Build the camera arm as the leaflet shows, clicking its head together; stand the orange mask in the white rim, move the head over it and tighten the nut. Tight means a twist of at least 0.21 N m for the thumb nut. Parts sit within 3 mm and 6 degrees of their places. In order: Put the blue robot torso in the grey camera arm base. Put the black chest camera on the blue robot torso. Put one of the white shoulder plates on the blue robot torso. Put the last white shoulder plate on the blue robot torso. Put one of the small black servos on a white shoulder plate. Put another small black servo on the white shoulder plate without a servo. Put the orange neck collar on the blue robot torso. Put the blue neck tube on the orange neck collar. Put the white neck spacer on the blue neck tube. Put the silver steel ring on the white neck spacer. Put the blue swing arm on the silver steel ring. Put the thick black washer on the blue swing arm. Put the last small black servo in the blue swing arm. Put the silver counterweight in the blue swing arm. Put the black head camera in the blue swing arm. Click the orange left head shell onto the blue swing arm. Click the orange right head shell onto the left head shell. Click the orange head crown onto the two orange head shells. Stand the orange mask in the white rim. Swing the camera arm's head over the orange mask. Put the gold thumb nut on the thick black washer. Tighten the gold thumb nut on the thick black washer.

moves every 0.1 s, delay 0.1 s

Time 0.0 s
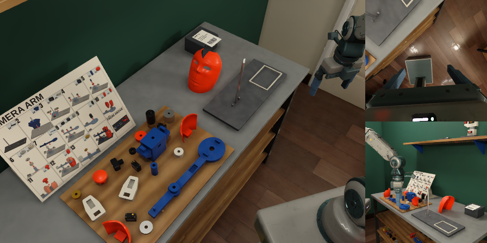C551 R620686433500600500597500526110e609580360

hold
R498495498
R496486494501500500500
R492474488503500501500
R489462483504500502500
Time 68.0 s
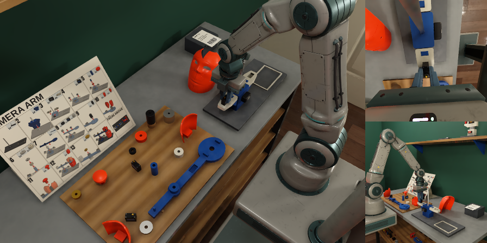C551 R539713447502600503577500437015e568588395

hold
R500501500
hold
hold
R500501500500500500514
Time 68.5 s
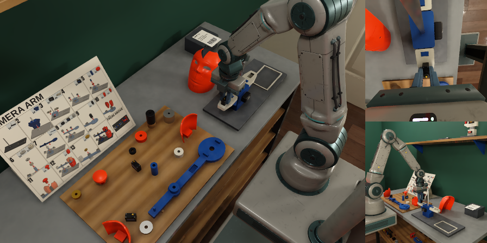C551 R539714447502600503577500437015e567589396

R500500500500500500510
hold
hold
hold
hold
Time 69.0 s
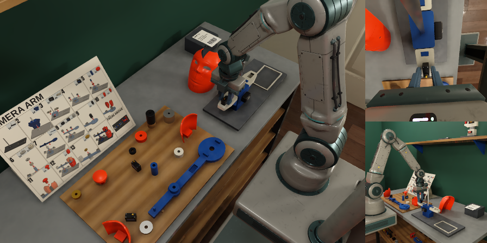C551 R539714447502600503577500437025e567589396

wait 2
R500490500
R498480497
R489475486500497501500
R479478473500495500500
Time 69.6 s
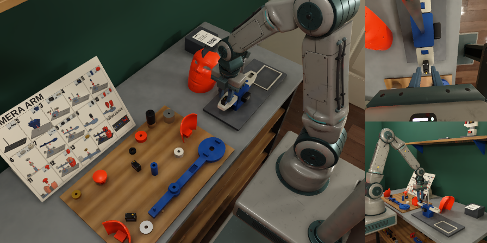C551 R538708446502600503578500437025e570587393

R470490463500493500500
R466501457499492500517
R465508455499491500500
R465509454499491500500
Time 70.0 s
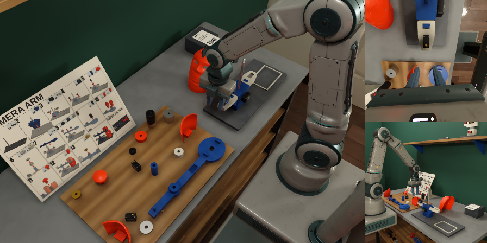C551 R526705431501600503584500445042e572586387

R465509454499491500500
R464509455499492500500
R464509455499492500500
R465509454499491501500
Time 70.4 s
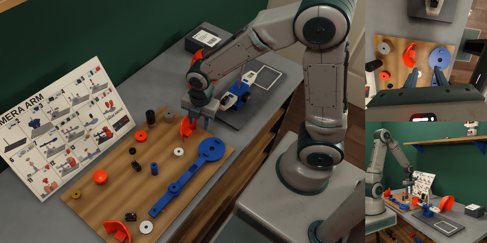C551 R511709412502600502590500456042e566587384

R465509454499491501500
R465509455499492501500
R464509455499492500500e474510492
R464509454499491500500e474512492
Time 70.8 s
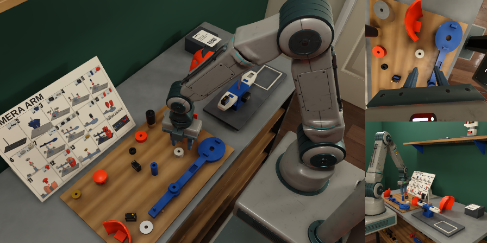C551 R497713394501600502594500467042e557590380

R465509454499491500500e473513489
R465509454500491501500e473514486
R465509455500491501500
R465509455499492501500
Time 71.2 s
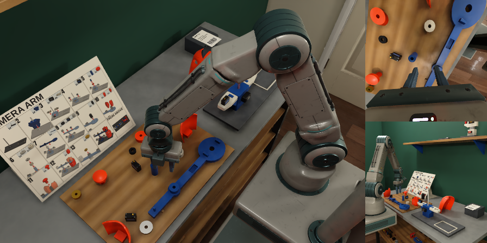C551 R482716375501600502598500479042e545595376

R464509455499492500500
R464509455499491500500
R466509456499491501500
R469508460499493501500
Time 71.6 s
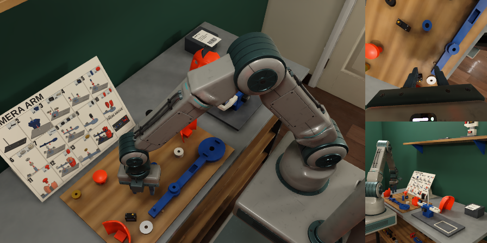C551 R467720357501600501600499491042e534603369

R476506468500495501500
R483504479500496500500
R492501490
R497500497
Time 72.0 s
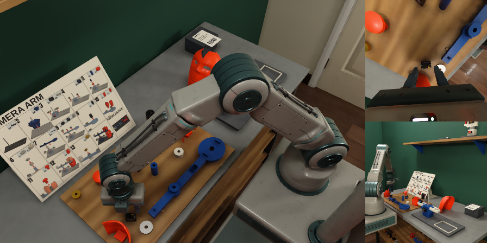C551 R458722346501600501600499498042e526611363

hold
R500500500
hold
R501504500500500501500
R502512499
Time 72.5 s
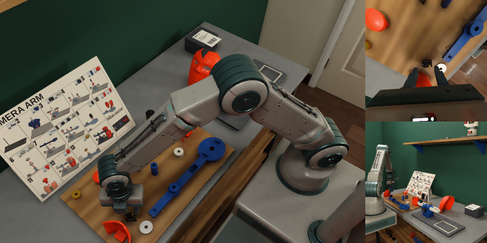C551 R458722345500600500600500498042e526611362

R503519499
R502524500
R501522500
R500517500
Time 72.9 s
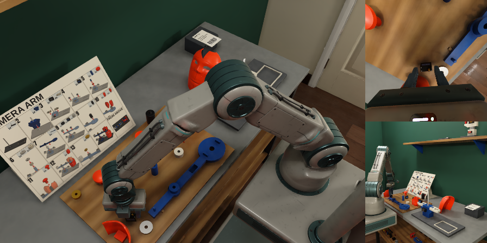C551 R459730345500600500600500498042e524614361

R500510500
R500505501
hold
hold
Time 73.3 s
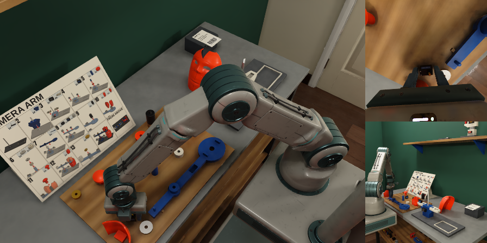C551 R459734345500600500600500498042e521616361

R500499500500500500460
R500499500500500500460
R500500500500500500469
R500500500
R500496500
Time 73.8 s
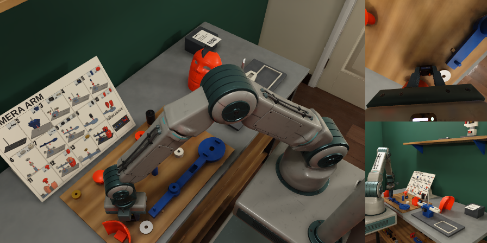C551 R459734345500600500600500498031e521616361

R500490500
R500482500
R500475500
R500473500
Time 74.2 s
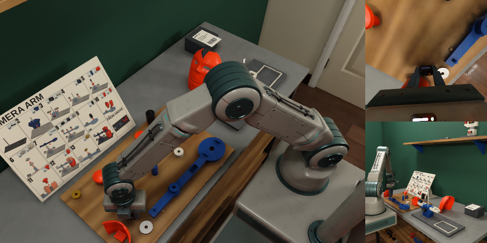C551 R459729345500600500600500498031e523614361

R500478500
R500487500
R500495500
hold
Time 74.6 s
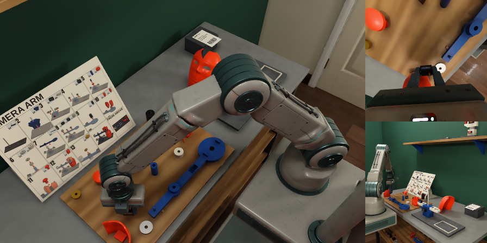C551 R459722345500600500600500498031e527610362

hold
R507497508500498500500
R515495517500496500500
R524492528500494500500
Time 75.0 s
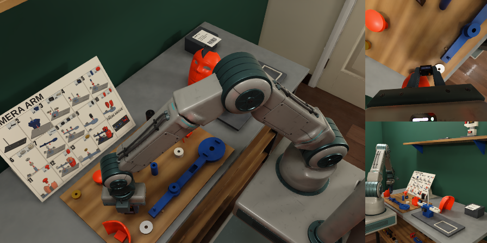C551 R460721347500600500600500500031e527610362

R531490535500493500500
R536488541500492500500
R538487543500492500500
R538488543500491500500
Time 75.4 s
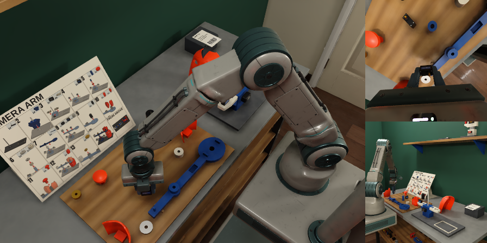C551 R473717361499600500599501510031e537601370

R538489543500491499500
R538488543499491500500
R538488543499492500500
R538488543500492500500
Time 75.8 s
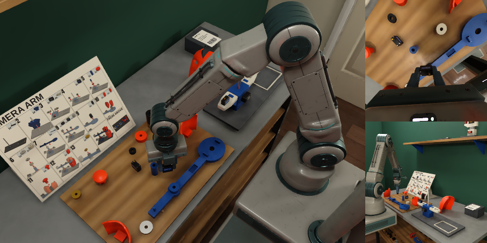C551 R489713378499600499597502523031e550593378

R538488543501491499500
R538488543500491499500
R538488543500492500500
R538488544500492500500
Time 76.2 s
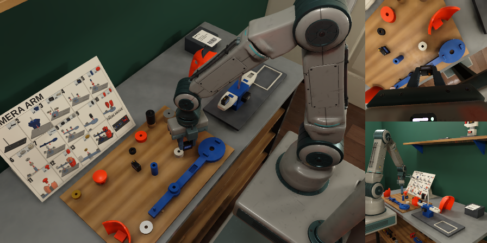C551 R504708396499600499594501534031e564587383

R537488543500491500500
R537489543500491499500
R538489543500491500500
R538488543500491500500
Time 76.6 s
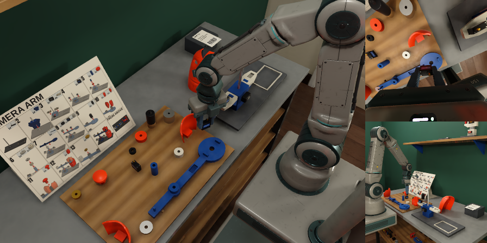C551 R520703413499600498589502545031e576584384

R538488543500491500500
R537488544501491499500
R537489544501491500500
R538489543500491500500
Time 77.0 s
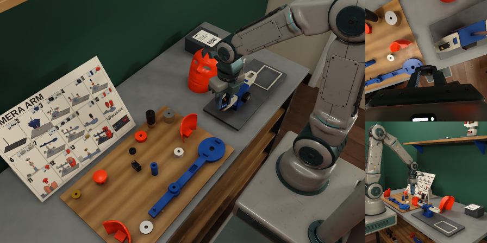C551 R535698430499600498583502556031e583583383

R538489543500492500500
R538488544500492500500
R538489544500491499500
R537490544500491500500
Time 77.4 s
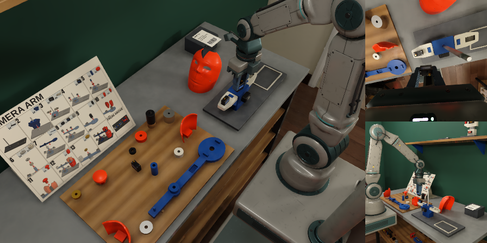C551 R551694448498600497575503566031e585583386

R536492544501491500500
R532499544501492500500
R527508543500493500500
R518518539500495500500
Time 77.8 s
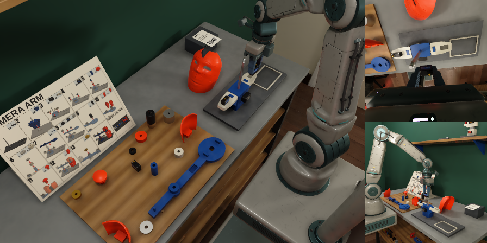C551 R565692465498600497567503574031e584585394

R512523533
R505528527501498500500
R500530523
R497528519
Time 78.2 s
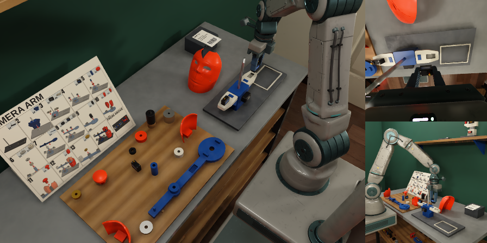C551 R570702478498600497564503577031e579590408

R497521513
R498511507
hold
R500500500
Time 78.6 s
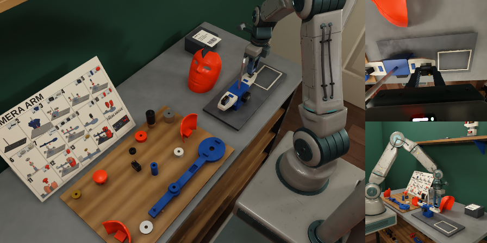C551 R569709483498600497563503577031e576595417

hold
hold
R500502500
R500504499500501499500
R500506499
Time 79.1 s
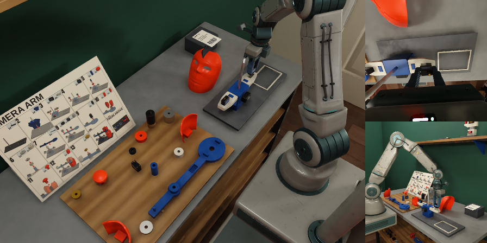C551 R569709483498600497563503577031e576595417

R500506499
R500507500
R500508500
R500508500
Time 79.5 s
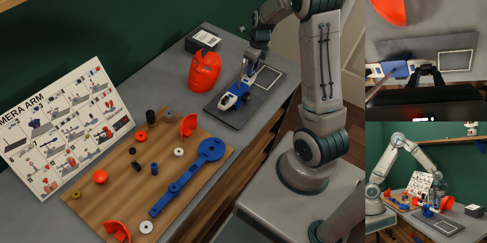C551 R569712483499600497564503577031e575595419

R500507500
hold
hold
hold
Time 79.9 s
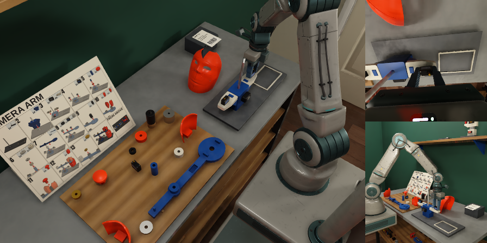C551 R569714483499600497564503577031e574596420

R500501500500500500515
R500500500500500500510
hold
hold
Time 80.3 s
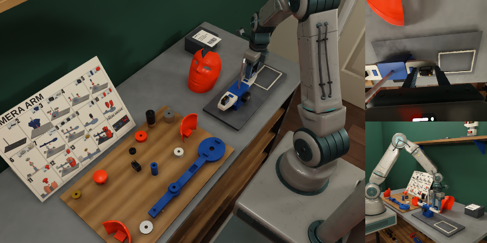C551 R569715483499600497564503577044e574596420

hold
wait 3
R500490500
R500477500
R500461500
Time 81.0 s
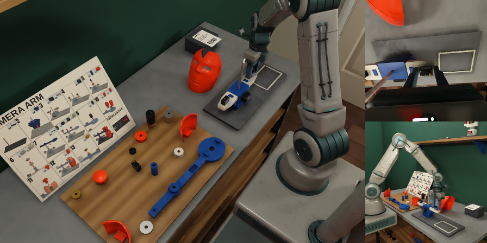C551 R569713483499600497564503577041e575596420

R500451500
R499444500
R498442499500499500513
R491443495501496498500
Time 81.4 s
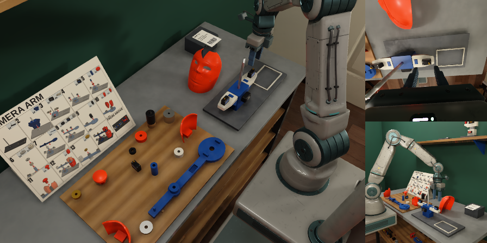C551 R569695483499600498564502577041e578591410

R481449490502494496500
R467465482503490494500
R458483476504486492500
R453499473504484491500
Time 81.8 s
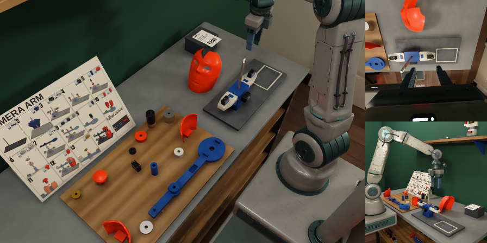C551 R562675479504600501558497582054e581586399

R452508472503484490500
R452514472502484490500
R452516472502484490500
R452516472502485490500
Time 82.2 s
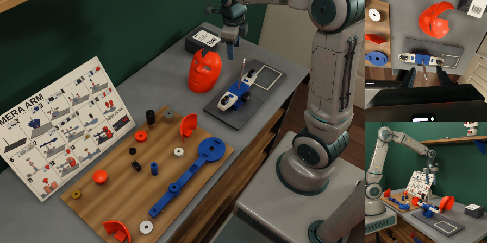C551 R542676468517598508537487592054e576586395

R453515472502485489500
R453515473502485489500
R453515473501485489500
R453515472500485489500
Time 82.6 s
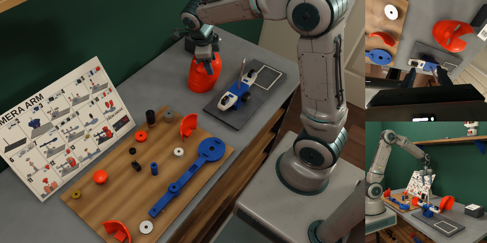C551 R523683457529594515514480597054e565589396

R452515473499485488500
R452515473499485488500
R452515472499486488500
R453514472499486487500
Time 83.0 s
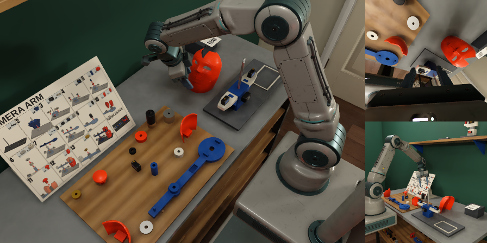C551 R503688446540589522490480598054e549597397

R453514472498486487500
R453515473498487487500
R453516473498488487500
R455521474497488487500
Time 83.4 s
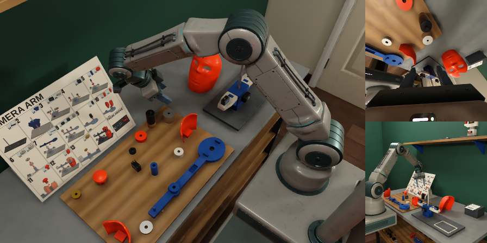C551 R484694435551581529469487594054e530610396

R459528476497489488500
R468535482497492490500
R477540487498494493500
R486544493499496496500
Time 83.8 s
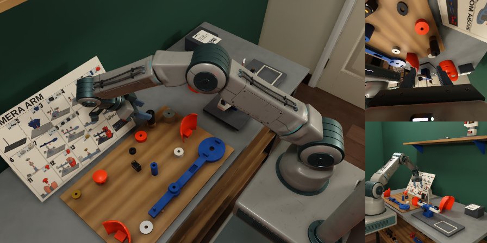C551 R467705425560573533454497589054e513630393

R493544496
R497537498
R499527499500500500500
R500514500
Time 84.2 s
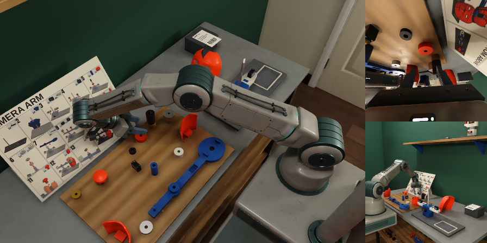C551 R463722423562571535451500587054e506644392

hold
hold
hold
hold
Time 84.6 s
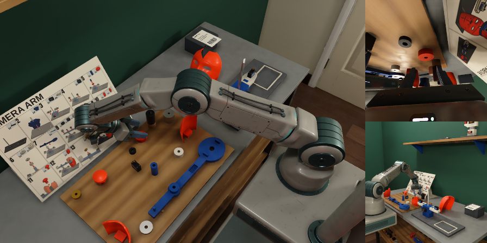C551 R463725423562570535451500587054e505646392

R499506501
R499513501
R499519501
R500520501
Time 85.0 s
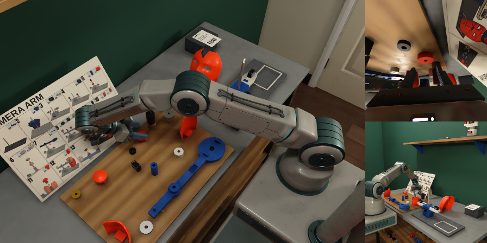C551 R462729424562571535451500587054e504648392

R500516500
R500512500
R500506500
hold
